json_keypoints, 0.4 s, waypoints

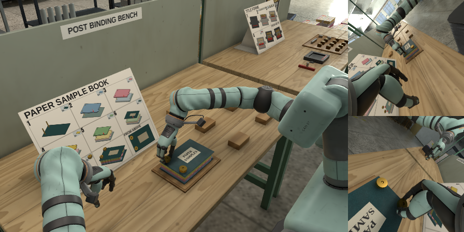R 592 16 61, 0 -1 -100, 0 100 -1, 10, tips 12 23 104, 13 55 106, 6 36 61. L 564 286 130, 0 0 -100, -26 97 -1, 29, tips 12 -11 105, 13 -67 105, 5 -37 62. Base. Camera 98 558 711, 54 -63 -55, -75 -66 1
{"right": {"points": [592.0, 17.9, 181.1, 592.0, 1.4, 61.3, 591.9, 31.4, 61.0], "thumb": [12.1, 22.9, 104.4], "index": [13.3, 54.9, 105.6], "middle": [5.7, 36.2, 61.4]}, "left": {"points": [563.7, 286.0, 249.6, 558.0, 309.0, 129.5, 570.4, 262.0, 129.8], "thumb": [12.5, -10.8, 104.7], "index": [12.5, -67.1, 105.5], "middle": [5.5, -37.0, 62.1]}, "base": [0.0, 0.0, 0.000]}

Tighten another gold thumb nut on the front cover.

{"right": {"points": [592.5, 16.4, 181.2, 585.1, 9.1, 61.2, 599.1, 23.4, 61.1], "thumb": [13.9, 33.9, 101.5], "index": [14.6, 43.1, 102.1], "middle": [5.7, 36.2, 57.1]}, "left": {"points": [563.7, 285.9, 248.9, 557.8, 309.1, 128.8, 570.3, 261.8, 129.1], "thumb": [12.4, -10.9, 104.7], "index": [12.6, -66.8, 105.5], "middle": [5.5, -36.9, 61.4]}, "base": [-0.1, -0.1, 0.000]}
